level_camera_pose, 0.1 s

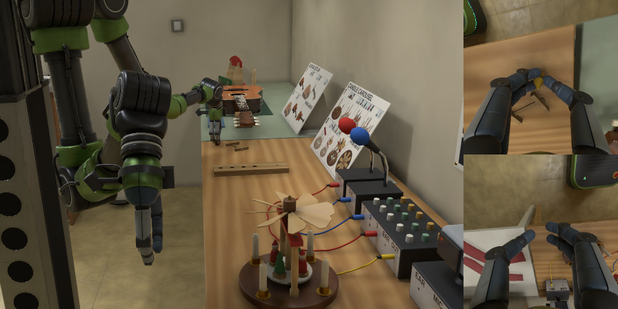R -136 363 643, 0 100 0, -7 0 100, 16, tips 0 -17 146, 12 16 146, -12 16 147. L -73 551 1878, 0 100 0, 21 0 98, 4, tips 0 11 144, 12 -8 145, -12 -12 146. Base. Camera 576, -1 31 95, 100 2 0
R466591411500600500493500600016t500500500i500500500m500500500 L482638719500600500521500598004t500500500i500500500m500500500 B500500500

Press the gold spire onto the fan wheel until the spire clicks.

Ri500501501 L482638719500600500521500598000t500498499m500503499
